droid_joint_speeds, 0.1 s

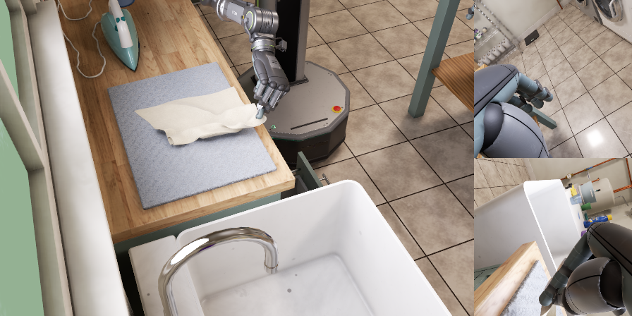R joints 25 22 84 2 -56 -15, 775 -458 942, 27 -49 -83, 95 26 16, 0, tips 7 58 146, 22 47 144, 7 55 74, -12 51 67, -26 50 60. L joints 32 13 97 9 -91 10, 729 266 1006, 0 0 -100, -100 0 0, 114, tips 18 13 147, 25 -124 148, 5 -124 149, -15 -125 145, -33 -123 122. Torso joints 869. Camera 1721 -848 1879, -64 21 -73, 34 94 -3

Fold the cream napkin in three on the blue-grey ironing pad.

[0.16, 0.03, -0.38, 0.28, 0.15, -0.31, 1.00, 0.000, 0.000, 0.000, 0.000, 0.000, 0.000, 0.000, 0.000, 0.000, 0.000, 0.000, 0.000, 0.000, 0.000, 0.000, 0.00, 0.00, 0.01, 0.00, 0.00, 0.00, 0.00, 0.000, 0.000, 0.000, 0.000, 0.000, 0.000, 0.000, 0.000, 0.000, 0.000, 0.000, 0.000, 0.000, 0.000, 0.000, 0.000]
